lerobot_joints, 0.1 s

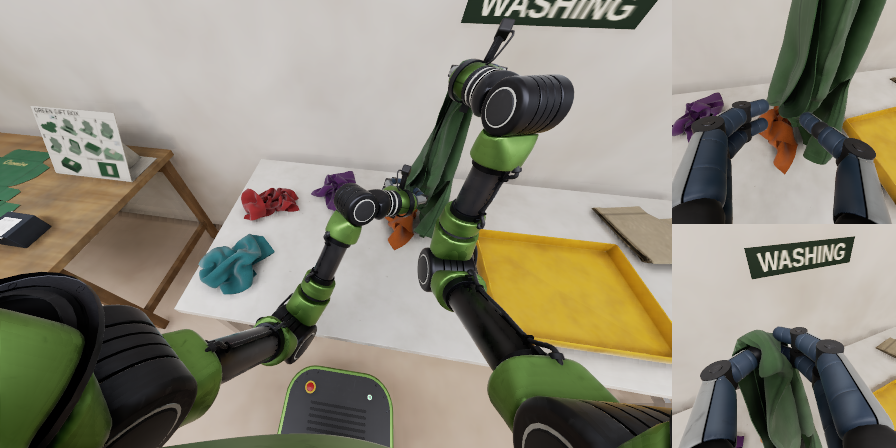R joints -4 47 127 15 -91 95, 691 -214 572, 91 -37 -17, -37 -93 0, 0, tips 0 -15 143, 12 -3 144, -12 -4 145. L joints -30 20 120 32 -75 85, 610 -121 308, 85 -31 -42, -34 -94 0, 34, tips 0 26 145, 12 -25 147, -12 -25 147. Torso joints 541. Base. Head 8 52. Camera 109 9 760, 61 9 -79, 14 -99 0
{"right_j1.pos": -3.6, "right_j2.pos": 47.0, "right_j3.pos": 126.5, "right_j4.pos": 14.9, "right_j5.pos": -91.0, "right_j6.pos": 94.8, "right_grip.pos": 0, "right_thumb_x.pos": 0.0, "right_thumb_y.pos": -14.9, "right_thumb_z.pos": 142.9, "right_index_x.pos": 11.5, "right_index_y.pos": -3.0, "right_index_z.pos": 143.7, "right_middle_x.pos": -11.5, "right_middle_y.pos": -4.3, "right_middle_z.pos": 144.5, "left_j1.pos": -29.7, "left_j2.pos": 20.3, "left_j3.pos": 119.9, "left_j4.pos": 32.4, "left_j5.pos": -74.8, "left_j6.pos": 85.0, "left_grip.pos": 27, "left_thumb_x.pos": 0.0, "left_thumb_y.pos": 26.0, "left_thumb_z.pos": 145.4, "left_index_x.pos": 11.5, "left_index_y.pos": -24.6, "left_index_z.pos": 146.6, "left_middle_x.pos": -11.5, "left_middle_y.pos": -25.1, "left_middle_z.pos": 146.5, "t1.pos": 541.4, "forward.pos": 0.0, "left.pos": 0.0, "turn_left.pos": 0.0, "pan.pos": 8.0, "tilt.pos": 52.0}

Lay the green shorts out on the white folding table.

{"right_j1.pos": -3.6, "right_j2.pos": 47.0, "right_j3.pos": 126.6, "right_j4.pos": 14.9, "right_j5.pos": -90.9, "right_j6.pos": 94.9, "right_grip.pos": 0, "right_thumb_x.pos": 0.0, "right_thumb_y.pos": 10.2, "right_thumb_z.pos": 129.3, "right_index_x.pos": 11.5, "right_index_y.pos": -21.4, "right_index_z.pos": 132.5, "right_middle_x.pos": -11.5, "right_middle_y.pos": -24.2, "right_middle_z.pos": 131.6, "left_j1.pos": -29.5, "left_j2.pos": 20.3, "left_j3.pos": 119.6, "left_j4.pos": 32.6, "left_j5.pos": -74.6, "left_j6.pos": 84.8, "left_grip.pos": 29, "left_thumb_x.pos": 0.0, "left_thumb_y.pos": 27.1, "left_thumb_z.pos": 145.8, "left_index_x.pos": 11.5, "left_index_y.pos": -25.8, "left_index_z.pos": 146.9, "left_middle_x.pos": -11.5, "left_middle_y.pos": -26.3, "left_middle_z.pos": 146.8, "t1.pos": 541.4, "forward.pos": 0.0, "left.pos": 0.1, "turn_left.pos": 0.0, "pan.pos": 8.0, "tilt.pos": 52.0}
